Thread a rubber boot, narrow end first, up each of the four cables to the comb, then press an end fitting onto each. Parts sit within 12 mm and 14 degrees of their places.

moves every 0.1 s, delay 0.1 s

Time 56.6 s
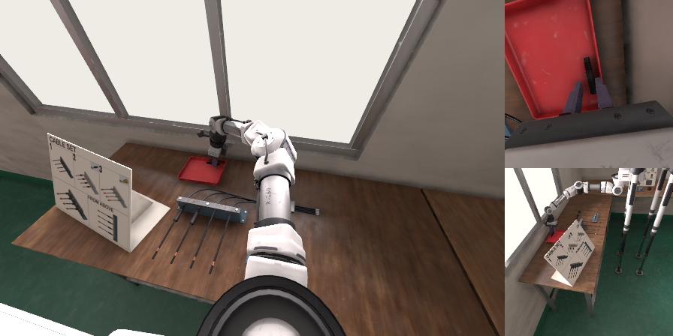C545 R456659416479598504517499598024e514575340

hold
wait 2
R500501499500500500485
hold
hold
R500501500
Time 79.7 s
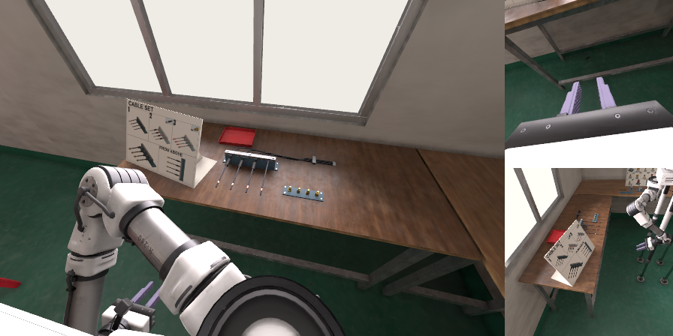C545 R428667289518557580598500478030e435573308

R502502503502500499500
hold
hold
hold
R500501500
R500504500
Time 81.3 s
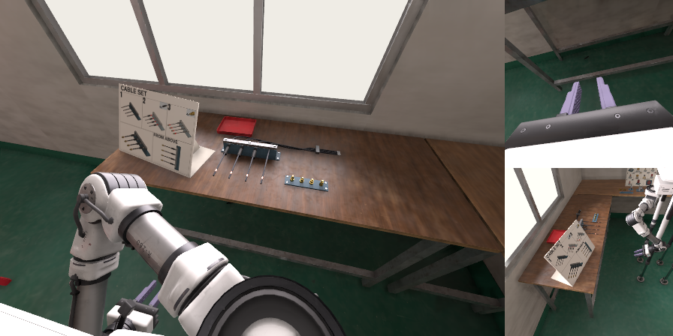C545 R429669290518555582598500478030e434574306

R500524500e500524500
R500522500e500522500
R500520500e501520500
R500521500e500521500
R500522500e500522500
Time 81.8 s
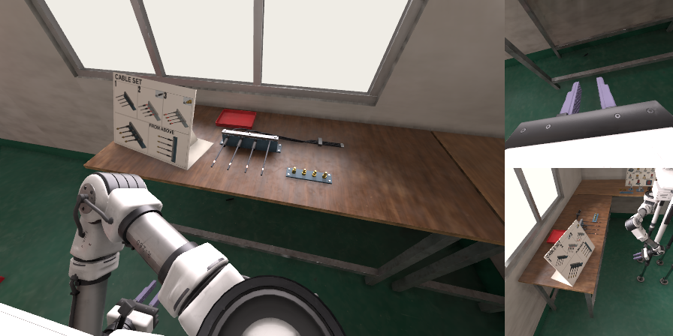C545 R429669290518555582598500478030e434574306

R500521500e500522500
R500518500e501518500
R500520500e500520500
R500522500e500522500
R500521500e500522500
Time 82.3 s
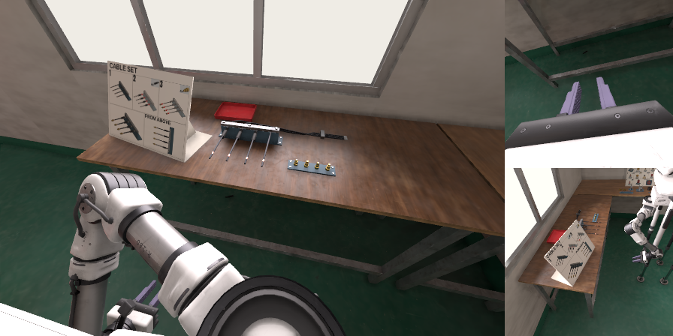C545 R429669290518555582598500478030e434574307

R500518500e500518500
R500517500e500516500
R500520500e500519500
R500522500e500522500
R500521500e501521500
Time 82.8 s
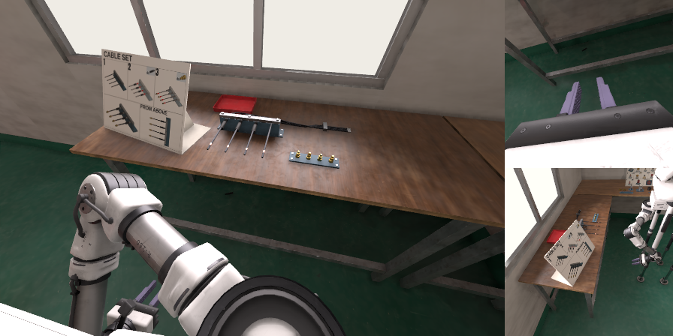C545 R429669290518555582598500478030e434574306

R500522500e500522500
R500522500e501522500
R500521500e501521500
R500516500e501517501
R500512500e501513501
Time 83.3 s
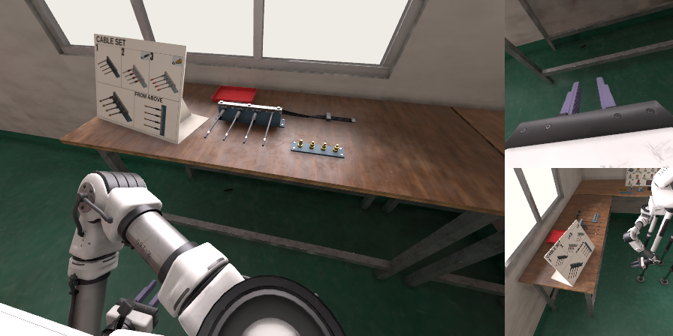C545 R429668290518555582598500478030e434573307

R500507500
hold
hold
hold
hold
hold
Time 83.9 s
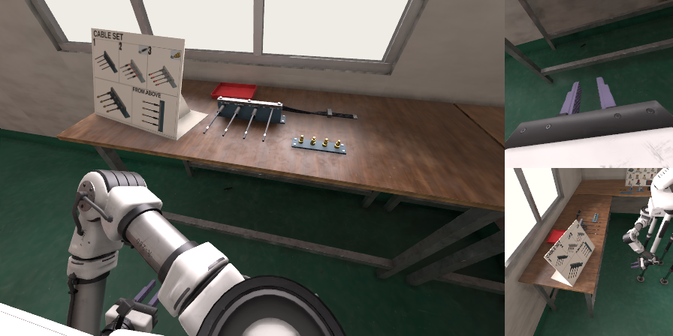C545 R429668290518555582598500478030e434574307

R500502500
R500508500e500508500
R500515500e500515500
R500519500e500519500
R500514500e500514500
hold
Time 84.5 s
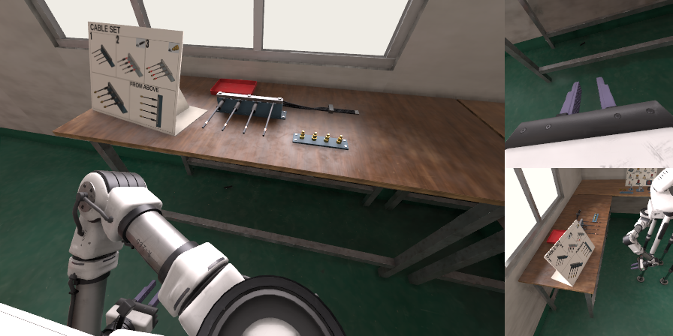C545 R429668290518555582598500478030e434574307

hold
hold
hold
hold
R505508505497508501500
R511517512495516502500
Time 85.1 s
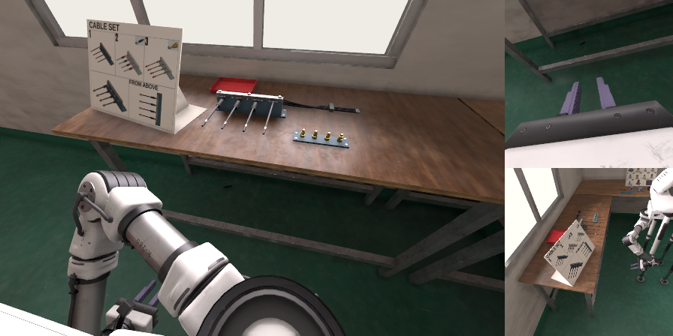C545 R429668290519555582597500478030e434574307

R518527520492526503500
R522532524490532505500e537516536
R523535526489536507500e544517538
R522536526490536509500e548517536
R520536525491537510500e551518533
